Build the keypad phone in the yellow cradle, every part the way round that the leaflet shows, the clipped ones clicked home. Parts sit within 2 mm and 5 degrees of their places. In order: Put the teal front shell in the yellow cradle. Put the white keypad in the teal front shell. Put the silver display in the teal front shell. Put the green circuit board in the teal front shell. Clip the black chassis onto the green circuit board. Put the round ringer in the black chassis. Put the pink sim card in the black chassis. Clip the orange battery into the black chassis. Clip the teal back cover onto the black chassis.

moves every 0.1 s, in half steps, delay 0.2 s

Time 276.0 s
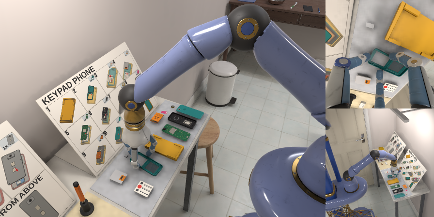C540 R481660376500600500581500442050t500467646i529517647m471517647e546550375

R502484501
R500490500
R500496500
hold
hold
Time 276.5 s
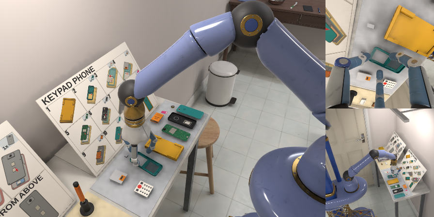C540 R481657376500600500581500442050t500467646i529517647m471517647e547548375

Rt500499500
Rt500492503i508504503m492505503
Rt500476505i518510504m480512504
Rt500460501i533519501m466520501
Rt500462497i533519498m467519497
Ri521512497m477513496
Ri512507497
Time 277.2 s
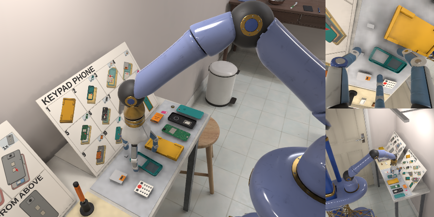C540 R481657376500600500581500442123t500429649i559534650m440535650e547548375

Rt500499500
hold
Rt500499499
Rt500510499i496498499m504497499
Rt500511499i491495499m509495499
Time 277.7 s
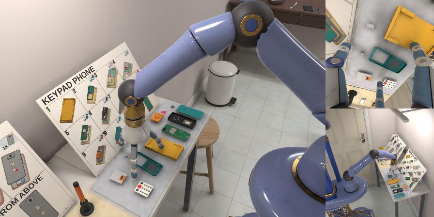C540 R481657376500600500581500442142t500420647i571541647m429541647e547548375

R500500500t500511499i491495499m509495499
R501502498t500507500i490494500m510495500
Rt500505500i490494500m510494500
R500502500t500505500i489494500m511494500
R499502502t500505500i490494500m510494500
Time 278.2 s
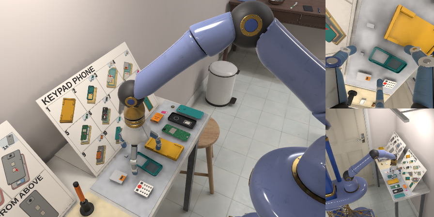C540 R481657376500600500581500442114t500435647i556533647m443533647e547548375

R500502500t500506500i490494500m510494500
R500502500t500507500i490494500m510494500
R500502500t500508500i490494498m510494498
R500502500t500508500i490494494m510494494
R500502500t500508500i496498498m504498498
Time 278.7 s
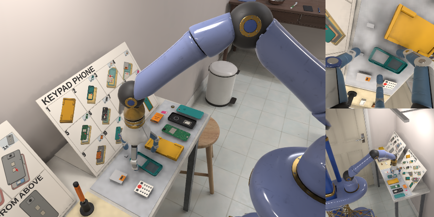C540 R481658376500600500581500442084t500445647i541524646m459524646e547549375

R500502500t500508500i497498497m504498497
R502502501t500511494m502499498
R502502501t500502500i495497498m505497498
R499502502t500503498i499500499m500500499
Rt500502500i499500500m501500500
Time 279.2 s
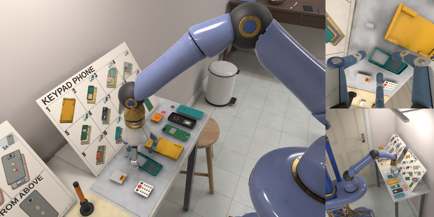C540 R481658376500600500581500442063t500458644i534519641m467519641e547549375

R500502500t500507498i496498499m504498499
Rt500502498i501500500m499500500
R500502500t500502500i497498499m502498499
Rt500499498i503501500m497501500
hold
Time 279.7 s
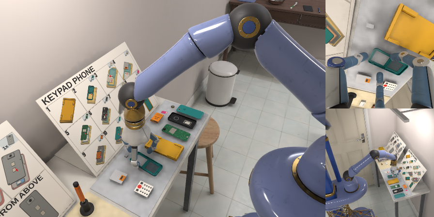C540 R481659376500600500581500442058t500462643i532518641m468518641e547549375

hold
Ri501501500
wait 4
R500502500t500502499i498499499m502499499
R501504498t500505498i494497498m506497498
R501506498t500501500i498499500m502499500
R501510498t500503499i496498499m504498499
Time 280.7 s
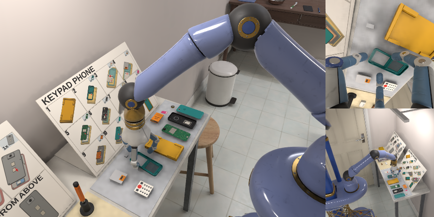C540 R481659376500600500581500442059t500462640i533519640m467519640e546550375

R501510498t500498500i502501500m498502500
R501508498t500499499
R501508498
hold
R500502500m499500500
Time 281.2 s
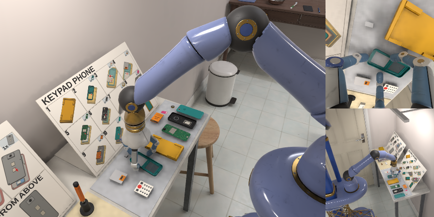C540 R481662375501600500581500442057t500463639i531518639m469519639e545551375

R500502500
R500504500
hold
hold
R501502498
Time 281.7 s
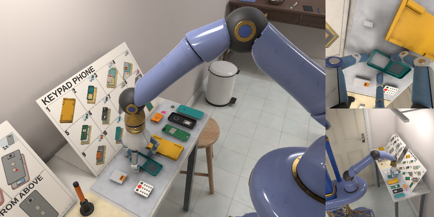C540 R481663375500600500581500442058t500463639i532518639m468519639e545551375

hold
R500502500
R499504502
Ri501501499
R500502500
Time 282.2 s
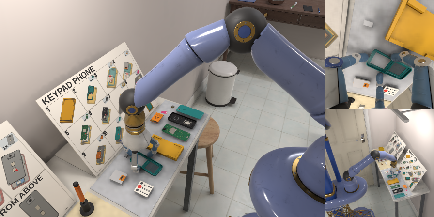C540 R481664375501600500581500442058t500463639i532518639m468519639e545552375

R500502500
hold
R502504501
hold
R500500500t500499501
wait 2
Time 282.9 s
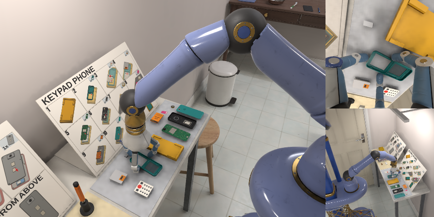C540 R481664376500600500581500442059t500463639i533519638m468519639e545552375

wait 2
Rt500499500
Rt500502498i499499500m501499499
R502502501t500503499i495497499m504498499
R502504501t500506499i492495498m508496498
Rt500506498i490494496m509495497
R501504498
Rt500505498i492496497
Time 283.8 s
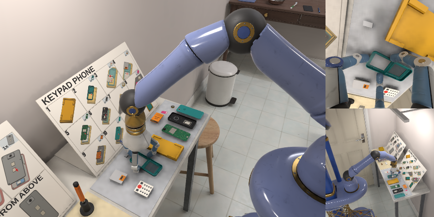C540 R481664376500600500581500442052t500466638i530517638m470517638e545552375

Ri493497498
Rt500504499i494498498m506497499
Rt500503499m505498499
Rt500502500i495499499m504499500
Ri496499499m503499500
Rt500501500i497500500m502499500
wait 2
R500502500m502500500
R500500500
hold
R501498498
R500496500t500502499m503498499
R500496500i496498499m504498499
Ri495498498
